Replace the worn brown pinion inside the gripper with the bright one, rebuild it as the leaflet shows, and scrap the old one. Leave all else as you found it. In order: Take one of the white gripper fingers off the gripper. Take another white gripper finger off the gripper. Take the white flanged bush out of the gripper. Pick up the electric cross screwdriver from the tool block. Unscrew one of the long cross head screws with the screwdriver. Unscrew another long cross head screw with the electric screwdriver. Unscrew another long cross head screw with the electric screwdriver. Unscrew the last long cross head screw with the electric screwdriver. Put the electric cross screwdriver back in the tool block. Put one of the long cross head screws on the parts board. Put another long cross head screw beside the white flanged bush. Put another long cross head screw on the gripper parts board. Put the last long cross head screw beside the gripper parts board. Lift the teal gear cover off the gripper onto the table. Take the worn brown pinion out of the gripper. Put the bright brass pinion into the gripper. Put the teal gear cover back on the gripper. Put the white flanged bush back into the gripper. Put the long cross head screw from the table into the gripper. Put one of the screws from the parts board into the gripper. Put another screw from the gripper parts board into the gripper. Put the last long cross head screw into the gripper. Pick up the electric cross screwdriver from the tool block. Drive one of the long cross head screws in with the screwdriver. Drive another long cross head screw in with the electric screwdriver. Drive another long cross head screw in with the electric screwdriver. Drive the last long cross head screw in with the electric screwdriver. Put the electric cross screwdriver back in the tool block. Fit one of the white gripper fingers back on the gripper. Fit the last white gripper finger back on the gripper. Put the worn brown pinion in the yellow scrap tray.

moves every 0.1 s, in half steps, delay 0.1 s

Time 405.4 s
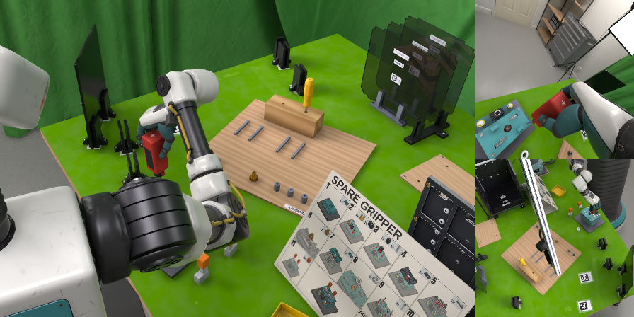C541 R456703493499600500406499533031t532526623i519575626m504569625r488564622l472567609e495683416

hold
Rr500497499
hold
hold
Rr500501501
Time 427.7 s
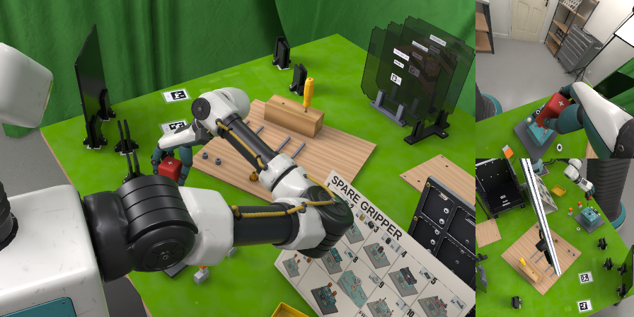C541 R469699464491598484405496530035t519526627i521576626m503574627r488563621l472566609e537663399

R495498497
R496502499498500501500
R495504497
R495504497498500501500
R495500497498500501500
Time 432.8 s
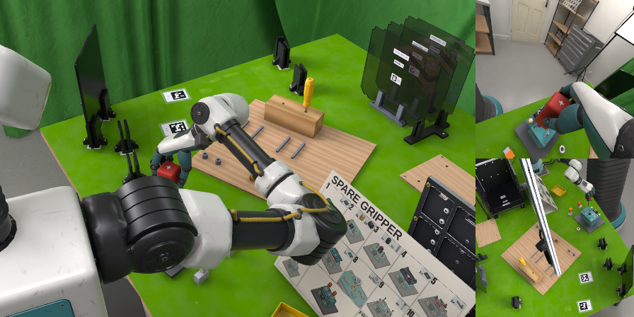C541 R468702464490598483405496530035t521526627i521577626m502574627r488563621l472566609e535667399

hold
hold
hold
hold
hold
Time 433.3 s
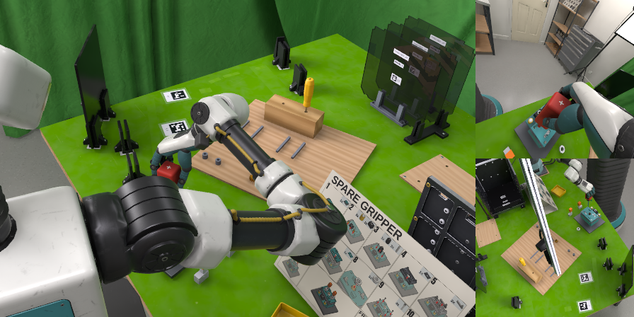C541 R468702464490598483405496530035t521526627i521577626m502574627r488563621l472566609e535667399

hold
hold
hold
hold
hold
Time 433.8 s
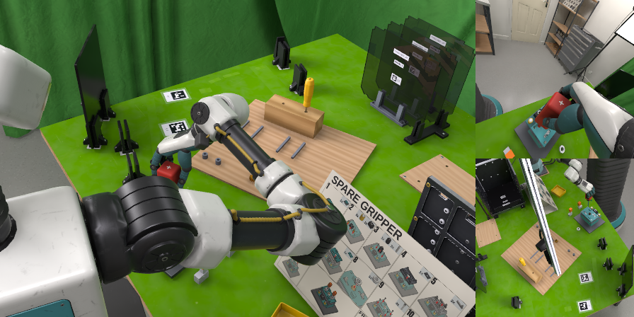C541 R468702464490598483405496530035t521526627i521577626m502574627r488563621l472566609e535667399

R499506498
R498502499
R498496499
R498492499
R498488499
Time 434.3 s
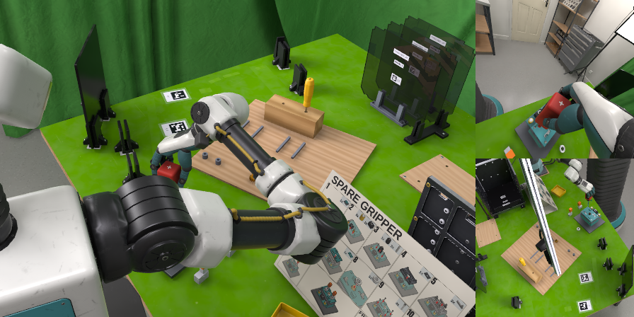C541 R468702464490598482405496530035t519526627i521576626m502574627r487563621l472566609e535666399

R498484499
R498480499
R498480499
R496482499
R496484499
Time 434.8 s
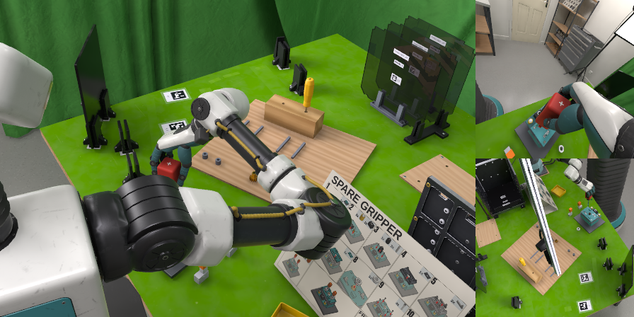C541 R468699464490598482405496530035t518525627i521576626m502574627r487563621l472566609e536664399

R498488499
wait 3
Rt501548478r500499500
hold
R496496499
hold
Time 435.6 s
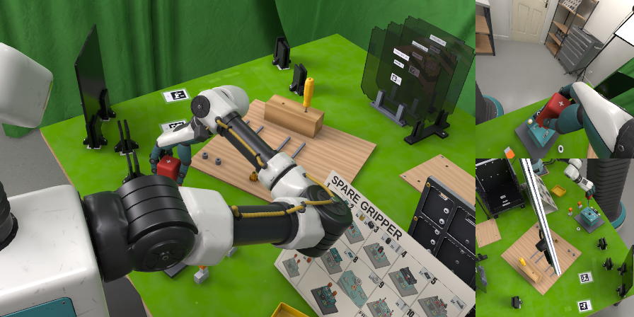C541 R468697464490598482405496530035t519525627i521576626m502574627r487563621l472566609e536663400

hold
hold
R504490507500506500500t502548478
R510482518500516500500
R517476530500526500500
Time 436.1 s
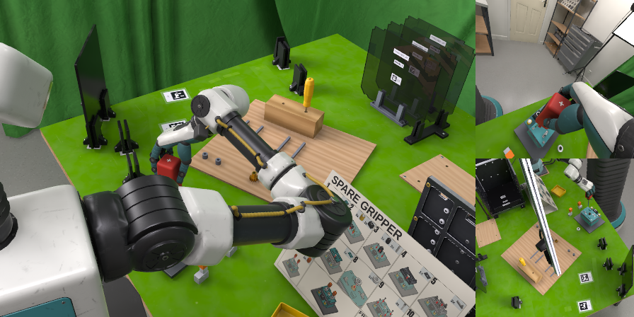C541 R468697465490598482406496533035t519526627i521576626m502574627r487563621l472566609e536663400

R520474538500532500500
R523478541500536500500
R524484545500536500500
R521490550499536498500
R524492553500536500500
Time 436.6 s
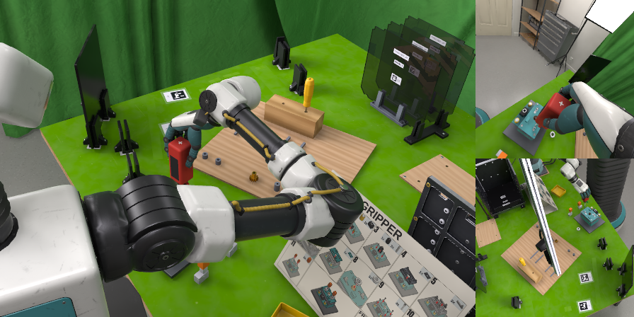C541 R474693476485598485419496559035t519526627i521576626m502574627r487563621l472566609e540656400

R526494553500536500500
R528494550502536499500
R524496547502536499500t503548478
R525498549502536499500
R525500557499536498500
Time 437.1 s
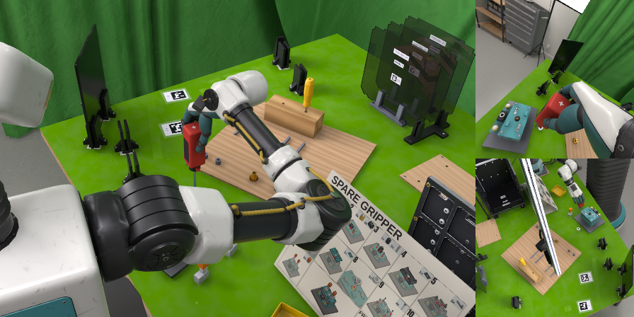C541 R481693489481598491442497581035t520526627i521576626m502574627r487563621l472566609e536662402

R526504559499536498500
R530506558500536500500
R531506555502536499500
R532506557502536499500
R528506558501536498500
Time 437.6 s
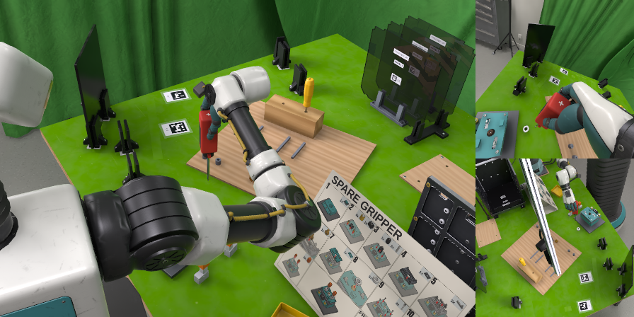C541 R489695505479598497470497595035t520526627i521576626m502574627r487563621l472566609e525671407

R528504560499536498500
R530504558500536500500
R531504553502536499500
R529504554501536498500
R530502558501536498500
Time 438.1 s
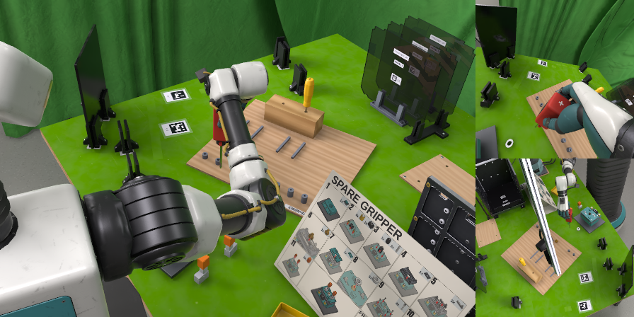C541 R497698520479598503502498600035t520526627i521576626m502574627r487563621l472566609e511674416

R527502557501536498500
R521502544501528498500
R514500527502520499500
R508496512
hold
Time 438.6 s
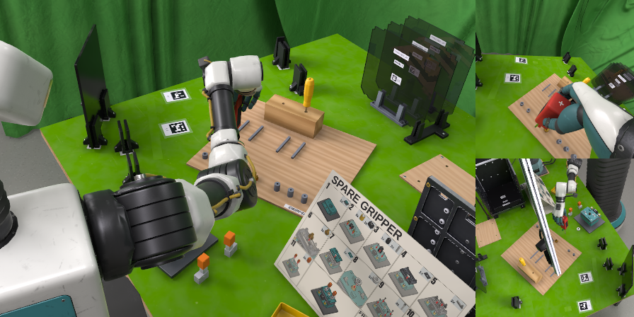C541 R502700532481598508526498597035t520526627i521576626m502574627r487563621l472566609e498670426

hold
R499492496
hold
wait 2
R501492496
hold
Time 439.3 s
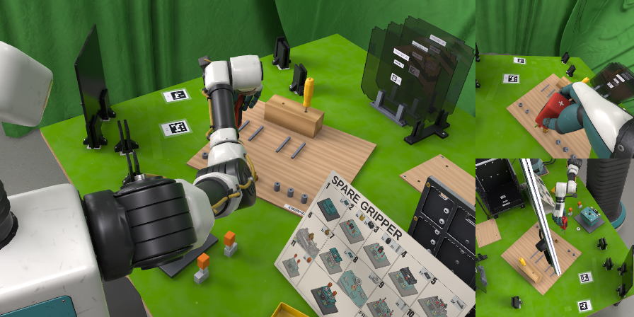C541 R503700533481598508526497596035t520526627i521576626m502574627r487563621l472566609e498670426

hold
hold
hold
B502501499
B505502497
B509504495
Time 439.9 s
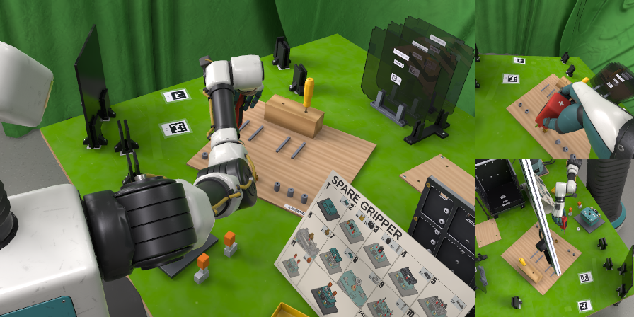C541 R503700533481598508527497596035t520526627i521576626m502574627r487563621l472566609e498670426

B514506494
B517508492
B521510490
B524511488
B528513487
